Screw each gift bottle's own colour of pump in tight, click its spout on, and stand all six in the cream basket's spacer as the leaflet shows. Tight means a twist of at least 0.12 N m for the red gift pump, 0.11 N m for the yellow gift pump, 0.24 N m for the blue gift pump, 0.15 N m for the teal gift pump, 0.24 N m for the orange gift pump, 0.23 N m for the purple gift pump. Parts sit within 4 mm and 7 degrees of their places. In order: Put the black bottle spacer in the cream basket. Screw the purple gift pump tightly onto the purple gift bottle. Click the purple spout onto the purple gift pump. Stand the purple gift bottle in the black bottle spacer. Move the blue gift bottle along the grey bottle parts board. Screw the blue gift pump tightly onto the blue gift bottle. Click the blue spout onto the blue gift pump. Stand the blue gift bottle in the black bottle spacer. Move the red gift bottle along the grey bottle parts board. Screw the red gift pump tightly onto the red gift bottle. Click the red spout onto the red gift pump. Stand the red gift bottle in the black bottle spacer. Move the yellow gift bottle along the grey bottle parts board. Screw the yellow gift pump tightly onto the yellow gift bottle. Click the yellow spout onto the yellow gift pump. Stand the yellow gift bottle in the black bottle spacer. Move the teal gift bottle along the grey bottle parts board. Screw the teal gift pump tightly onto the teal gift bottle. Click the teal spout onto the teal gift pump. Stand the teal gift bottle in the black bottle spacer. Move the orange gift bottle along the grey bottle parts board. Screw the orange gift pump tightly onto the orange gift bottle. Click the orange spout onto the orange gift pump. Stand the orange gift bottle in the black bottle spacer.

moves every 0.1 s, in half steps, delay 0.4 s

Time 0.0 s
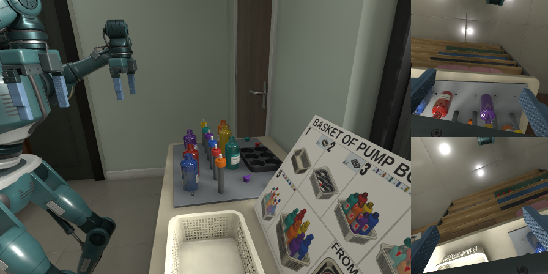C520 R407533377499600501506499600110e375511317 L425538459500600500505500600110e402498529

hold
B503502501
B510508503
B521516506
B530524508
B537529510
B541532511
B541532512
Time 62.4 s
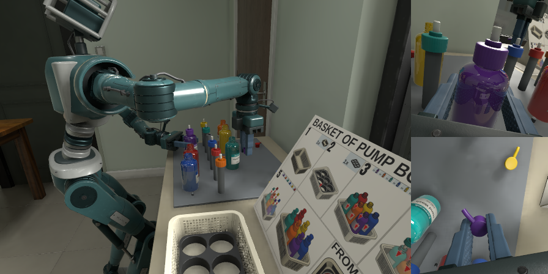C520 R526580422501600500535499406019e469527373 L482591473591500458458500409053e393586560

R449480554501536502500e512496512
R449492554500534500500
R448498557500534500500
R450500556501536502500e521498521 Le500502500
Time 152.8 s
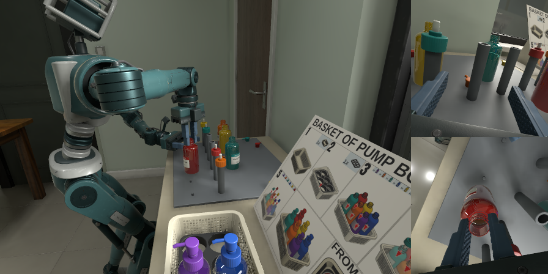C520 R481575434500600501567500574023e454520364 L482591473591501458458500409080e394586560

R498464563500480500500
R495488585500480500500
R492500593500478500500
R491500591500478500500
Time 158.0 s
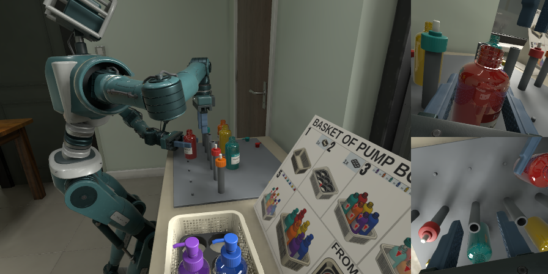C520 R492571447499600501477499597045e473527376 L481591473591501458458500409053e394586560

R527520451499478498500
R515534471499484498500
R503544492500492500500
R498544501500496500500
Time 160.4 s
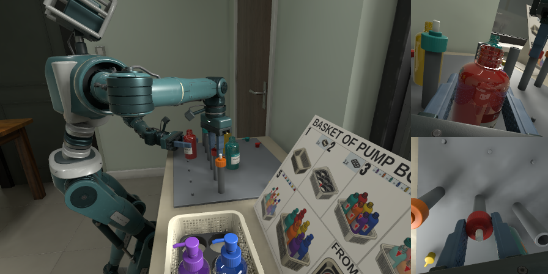C520 R502585427499600500447499585031e458522366 L481591473591501458458500409053e394586560

R501436502
R503424501
R501418502
R500414500
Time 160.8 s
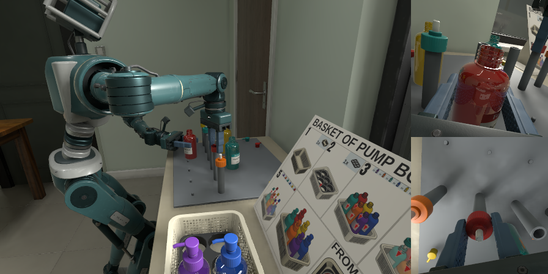C520 R502580427499600500447499585031e458522366 L481591473591500458458500409053e394586560

R498418501
R493432512500490500500
R485454528500480500500
R478478542500474500500
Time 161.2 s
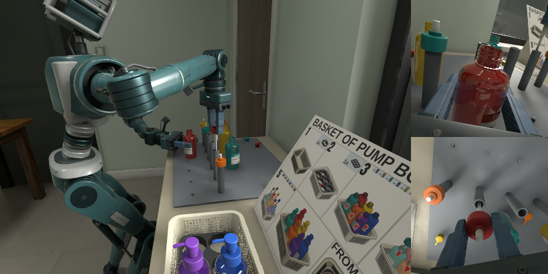C520 R502563427499600500447499585031e459522366 L481591473591500458458500409053e394586560

R474496551500468500500
R471502554500466500500
R470502553500466500500e534502528
R471500554500466500500
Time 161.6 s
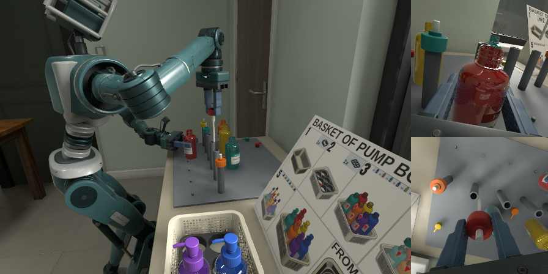C520 R500550431499600500439499580031e464523369 L481591473591500458458500409053e394586560

R471500554501466502500e536498536 Le500500500
R472500556501466502500
R474500555500466500500
R475502553500466500500
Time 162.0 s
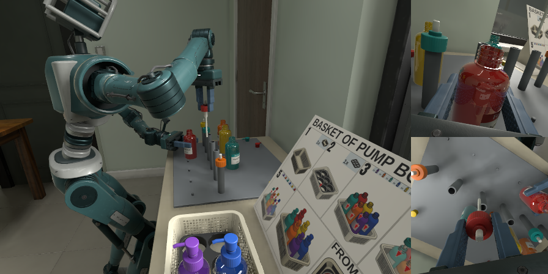C520 R495550441500600500424500564031e471525375 L481591473591500458458500409053e393586560

R475502553500466500500
R475500553500468500500
R473500553500466500500e530496552
R474502551501468502500
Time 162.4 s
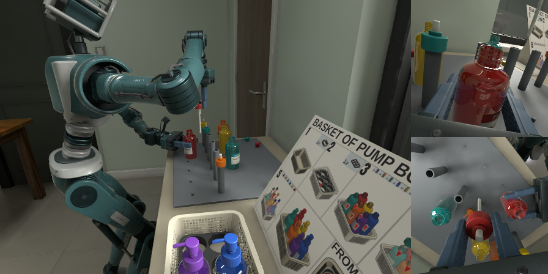C520 R488551454499600499408500540031e480525384 L481591473591500458458500409053e393586560

R475502548501472502500e521492548
R478502542500476500500e518486540
R483500533502480499500
R487500524502484499500
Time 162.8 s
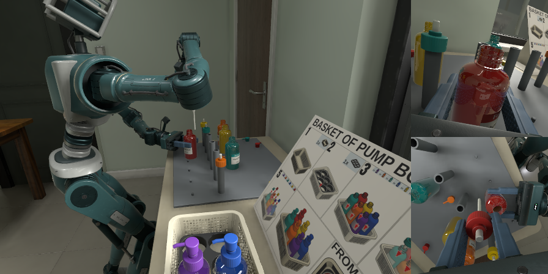C520 R483551465500600499401500516031e487525395 L482591473591501458458499409053e393585560

R491500518500488500500
R494500510500494500500
hold
hold
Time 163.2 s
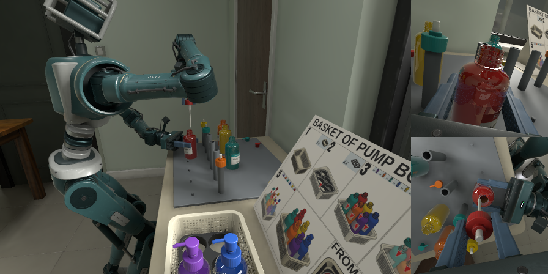C520 R478551473500600499400500499031e491523404 L481591473591500458458500409053e394586560

hold
R500510500
R498522501
R500536500
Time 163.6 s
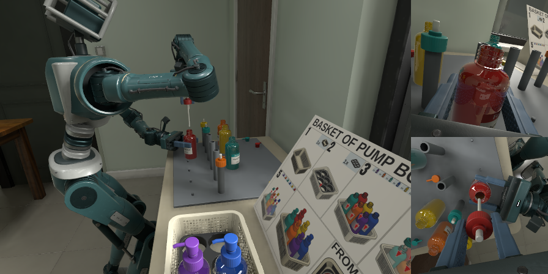C520 R477551475500600499400500495031e493523407 L481591473591501458458500409053e394586560

R500546500
R500556500
R499562498
R497558499
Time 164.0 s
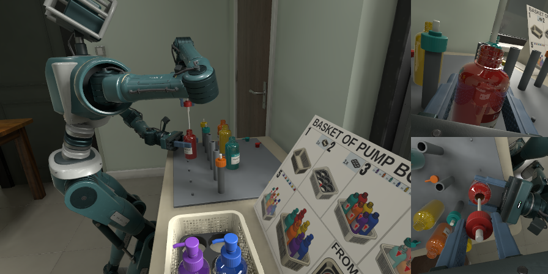C520 R477553475500600499400500495031e492524406 L481591473591501458458500409053e394586560

R498552501e495514489
R500544500
R500538500
R500528500
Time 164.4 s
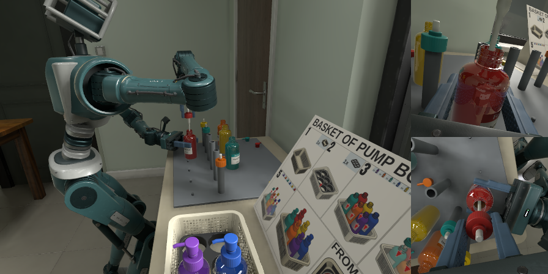C520 R477566475500600499400500495031e492529404 L481591473591501458458500409053e394586560

R500520500
R500510500
hold
hold
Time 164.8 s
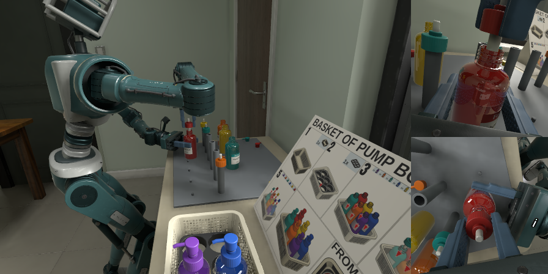C520 R477576475500600499400500495031e491532402 L481591473591500458458500409053e393585560

R500502500
R502506499
R500510500
R500510500
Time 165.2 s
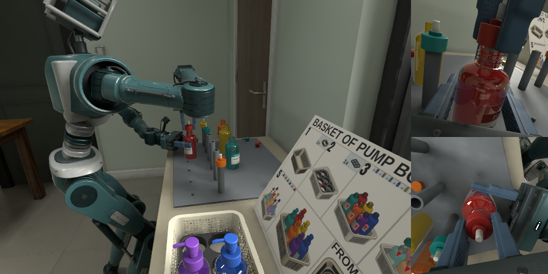C520 R477577475500600499400500495031e490533402 L481591473591500458458500409053e393585560

R500510500
R500510500
R500508500
R499506498
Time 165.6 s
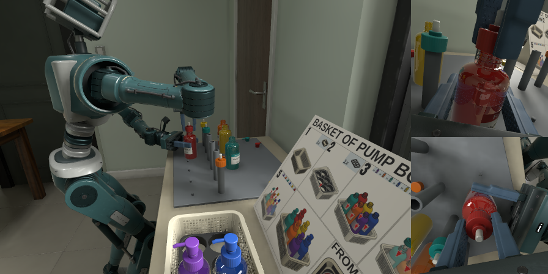C520 R477579475500600499400500495031e490534402 L481591473591501458458500409053e393585560

R499506498
hold
hold
R500506500500524500500
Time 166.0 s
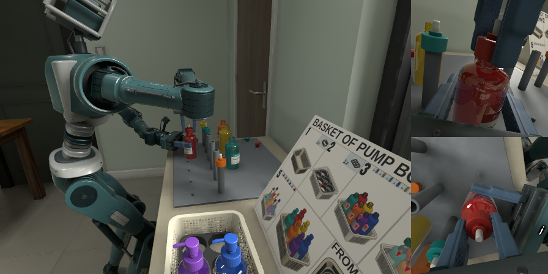C520 R477581475500600499400500495031e490534402 L481591473591500458458500409053e393585560

R500506500500550500500
R500506500500576500500
R500506500500596500500
R499508498500606500500
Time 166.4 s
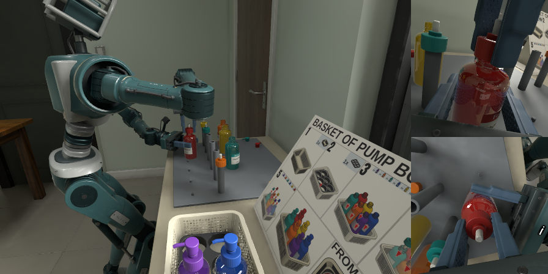C520 R477581475500600499400500497031e490534401 L481591473591500458458500409053e393585560

R497508499500608500500e500498500
R497508499500608500500
R500508500500606500500
R500508500501606502500
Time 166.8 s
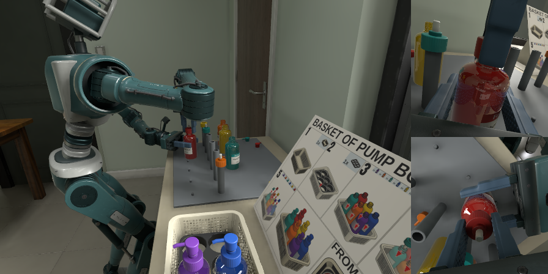C520 R477581475499600500415500553031e490535402 L481591473591500458458500409053e393585560

R500508500500610500500
R498508501500608500500
R498508501500606500500
R498508501500608500500e501498497 L500500500500500500500
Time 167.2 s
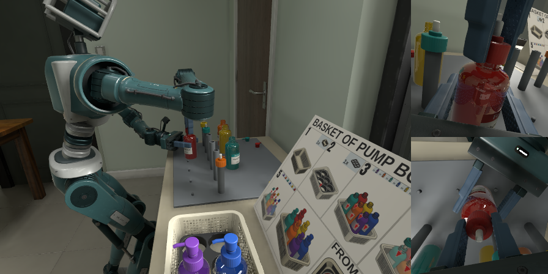C520 R477581475500600500477499597031e490535401 L481591473591500458458500409053e393586560

R498508501500608500500
R500508500500608500500
R500508500501608502500
R500508500500608500500
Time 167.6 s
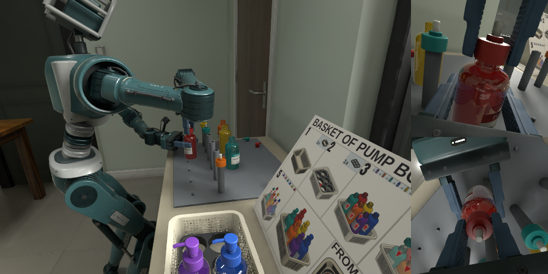C520 R478581475500600501552499585031e490536402 L481591473591500458458499409053e393586560

R498508501500608500500
R498508501500606500500
R500508500500608500500
R500508500500608500500e500498500
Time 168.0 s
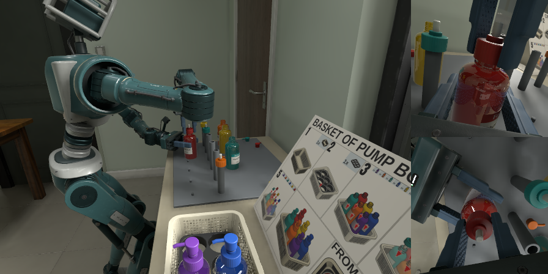C520 R477581474500600501597499523031e490536401 L481591473591501458458499409053e393586560

R501508502500608500500
R501506502500608500500
R501506502500608500500
R500506500500608500500
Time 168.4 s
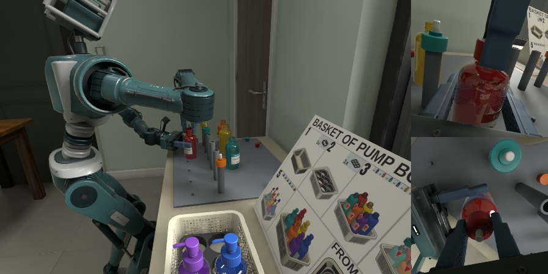C520 R477581474501600500585499448031e490537402 L481591473591500458458499409053e393586560

R500506500500608500500
R501508502500606500500
R501508502500608500500e501500497
R501506502500610500500
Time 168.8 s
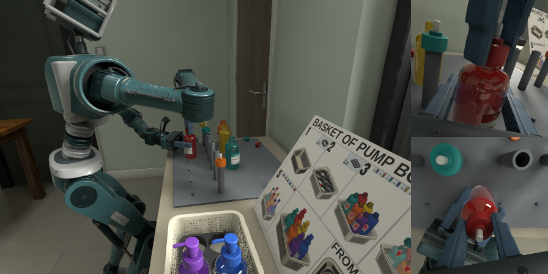C520 R477581475501600499524499403031e490537402 L481591473591500458458499409053e393586560

R500506500500604500500
R500506500500588500500
R500506500500566500500
R500506500500538500500
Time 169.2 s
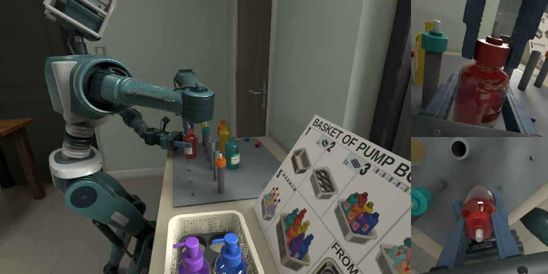C520 R477581475500600499449499414031e490537402 L481591473591500458458499409053e393586560

hold
R500506500500504500500
hold
hold
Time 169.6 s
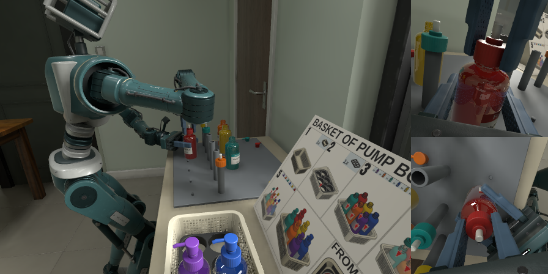C520 R477581475500600499411499455031e490537402 L481591473591500458458499409053e393586560

R500504500500500500514
R500504500500500500509
hold
R500500500500496500500
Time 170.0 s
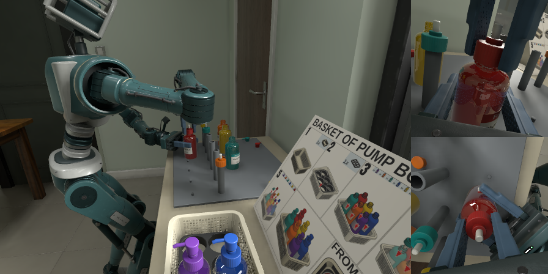C520 R477581475500600499409500458031e490538402 L481591473591500458458499409053e393586560

R500500500500476500500
R500500500500452500500
R500500500500426500500
R499500498500406500500
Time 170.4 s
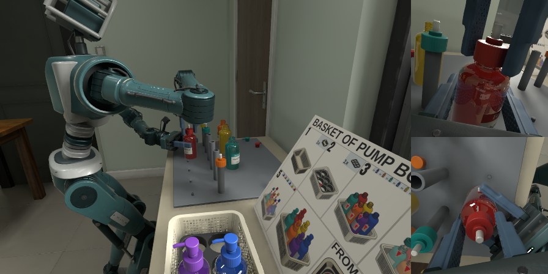C520 R477582475500600499409499458040e490538402 L481591473591500458458499409053e393586560

R500500500500396500500e500492496
R500500500500396500500
R502500499500394500500
R500500500500394500500
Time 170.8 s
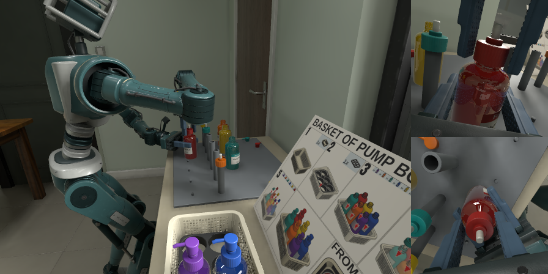C520 R477582475500600499435499424040e490538402 L481591473591500458458499409053e393586560

R500498500500394500500
R500500500500394500500
R500500500500394500500
R500500500500394500500
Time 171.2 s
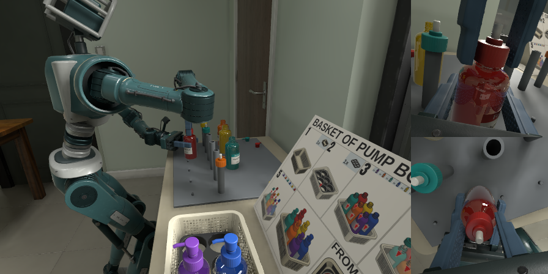C520 R477582475501600499506499400040e490537402 L481591473591500458458499409053e393586560

R500500500500394500500e502492499
R500502500500394500500
R501500502500396500500
R501498502500394500500
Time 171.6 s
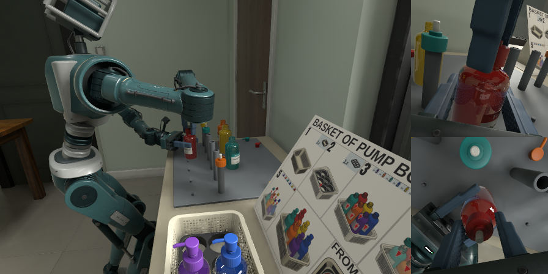C520 R477582474501600500574499433040e490537402 L481591473591500458458499409053e393586560

R500500500500394500500
R500500500500394500500
R500500500500396500500
R500500500500394500500e499492498
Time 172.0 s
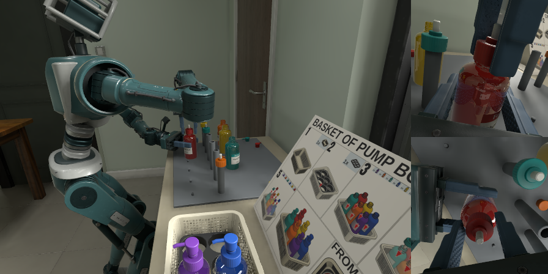C520 R477582475501600501600499504040e490536402 L481591473591500458458499409053e394586560

R500500500500394500500
R500500500500396500500
R499502498498394501500
R500502500500394500500
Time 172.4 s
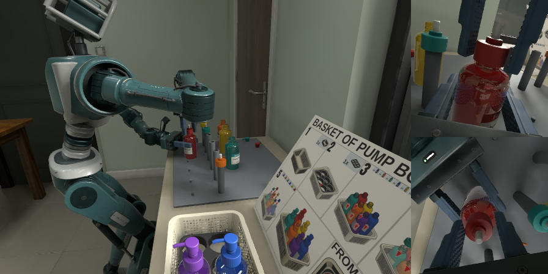C520 R477582475500600501568499574040e490536402 L481591473591500458458499409053e394586560

R500500500500394500500
R500500500500400500500
R500500500500416500500
R500500500500436500500
